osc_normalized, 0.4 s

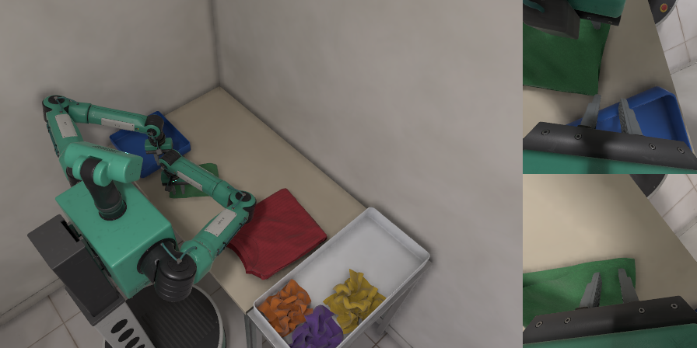R 385 239 17, -1 0 -100, -78 63 1, 28. L 415 377 73, -5 -7 -100, -78 63 -1, 30. Base. Camera -114 -799 1543, 43 44 -79, 72 -69 0

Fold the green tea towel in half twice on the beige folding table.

[0.013, -0.014, -0.001, 0.000, 0.000, 0.000, 0.61, 0.000, 0.000, 0.000, 0.000, 0.000, 0.000, 0.44, 0.000, 0.000, 0.000]
